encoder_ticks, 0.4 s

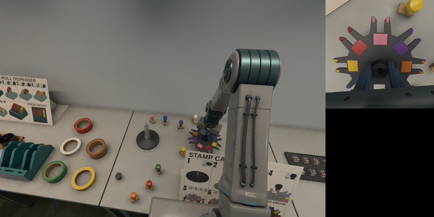R joints 0 40 -3 115 4 25 20, 516 -14 93, 0 0 -100, 43 90 0, 31. Torso joints 580. Base. Camera 4 160 813, 70 8 -71, 12 -99 0
2044,2502,2018,3357,2096,2332,2274,31,580,0,0,2048

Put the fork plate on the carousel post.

1952,2439,2071,3346,2021,2405,2202,0,580,0,0,2048
